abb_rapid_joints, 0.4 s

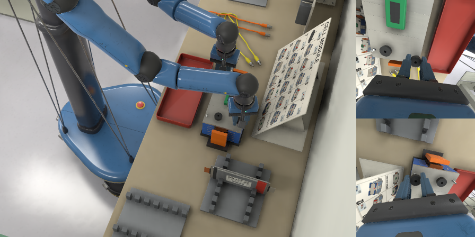R joints -4 33 64 0 -97 -107, 629 -175 142, 0 0 -100, -93 -36 0, 28. L joints -26 22 83 0 -104 114, 518 6 142, 0 0 -100, -100 2 0, 26. Torso joints 802. Base. Camera 704 -1035 1677, -16 46 -87, 95 31 -2
T_ROB_R: MoveAbsJ [-4.3,33.2,64.0,0.0,-97.0,-106.7], vmax, fine, tool0;
T_ROB_R: g_MoveTo 27.6;
T_ROB_L: MoveAbsJ [-25.6,21.6,82.9,0.1,-104.2,114.3], vmax, fine, tool0;
T_ROB_L: g_MoveTo 25.9;
Set_torso [802.0];
Set_base [0.0,0.0,0.0];

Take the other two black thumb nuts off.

T_ROB_R: MoveAbsJ [-4.8,30.4,68.6,-0.2,-98.9,-57.2], vmax, fine, tool0;
T_ROB_R: g_MoveTo 0.0;
T_ROB_L: MoveAbsJ [-25.0,24.6,78.2,0.2,-102.8,65.2], vmax, fine, tool0;
T_ROB_L: g_MoveTo 0.1;
Set_base [0.1,0.1,0.0];
